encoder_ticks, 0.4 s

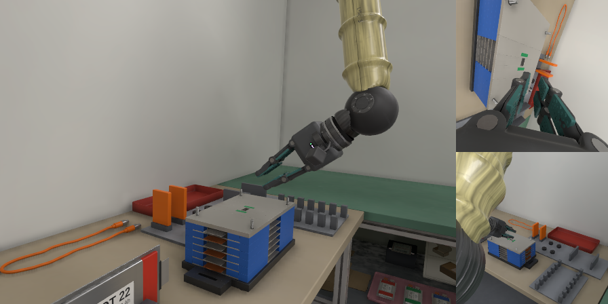R joints 123 -3 30 125 -134 -67 68, 680 -32 1000, 76 -21 -61, 59 -16 79, 19. Torso joints 774. Base. Camera 596 612 1130, 27 -96 -13, -96 -27 3
3452,2017,2392,3472,528,1290,2823,19,774,0,0,2048

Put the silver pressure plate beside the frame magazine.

3378,1913,2413,3488,523,1065,2934,19,773,0,0,2048
